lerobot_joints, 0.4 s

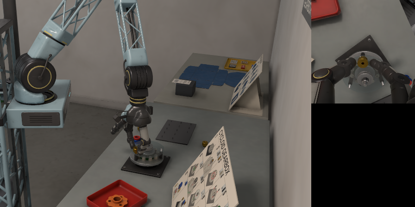R joints -25 33 -58 137 53 36 166, 450 -182 101, 0 0 -100, -47 88 0, 30, tips 0 -28 177, 30 126 155, 0 25 179, -30 126 155. Torso joints 543. Camera 334 -1448 792, 13 92 -37, 99 -12 5
{"j1.pos": -24.7, "j2.pos": 33.5, "j3.pos": -57.9, "j4.pos": 137.2, "j5.pos": 53.4, "j6.pos": 35.9, "j7.pos": 166.2, "grip.pos": 20, "thumb_x.pos": 0.0, "thumb_y.pos": -28.1, "thumb_z.pos": 176.8, "index_x.pos": 30.3, "index_y.pos": 126.3, "index_z.pos": 155.4, "middle_x.pos": 0.0, "middle_y.pos": 25.4, "middle_z.pos": 179.3, "ring_x.pos": -30.3, "ring_y.pos": 126.1, "ring_z.pos": 155.5, "t1.pos": 543.1}

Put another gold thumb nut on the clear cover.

{"j1.pos": -32.8, "j2.pos": 33.5, "j3.pos": -67.4, "j4.pos": 136.8, "j5.pos": 51.3, "j6.pos": 41.4, "j7.pos": 165.2, "grip.pos": 22, "thumb_x.pos": 0.0, "thumb_y.pos": -29.9, "thumb_z.pos": 175.9, "index_x.pos": 30.3, "index_y.pos": 124.8, "index_z.pos": 156.9, "middle_x.pos": 0.0, "middle_y.pos": 28.1, "middle_z.pos": 178.5, "ring_x.pos": -30.3, "ring_y.pos": 125.2, "ring_z.pos": 156.4, "t1.pos": 541.9}
